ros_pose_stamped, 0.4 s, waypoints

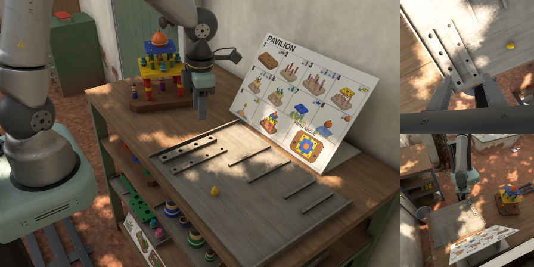R 425 -111 1056, 0 1 -100, -36 -93 -1, 45. Base. Camera -2 -743 1533, 46 67 -59, 83 -56 0
pose: {position: {x: 0.4253, y: -0.1113, z: 1.0559}, orientation: {x: -0.983, y: 0.182, z: 0.003, w: 0.004}}
gripper: {position: 0.0453}
base: {forward: 0.0000, left: 0.0000, turn_left: 0.000}

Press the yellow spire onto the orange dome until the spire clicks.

pose: {position: {x: 0.3993, y: -0.2032, z: 1.0128}, orientation: {x: -0.983, y: 0.182, z: 0.002, w: 0.001}}
gripper: {position: 0.0423}
base: {forward: -0.0001, left: -0.0002, turn_left: 0.000}
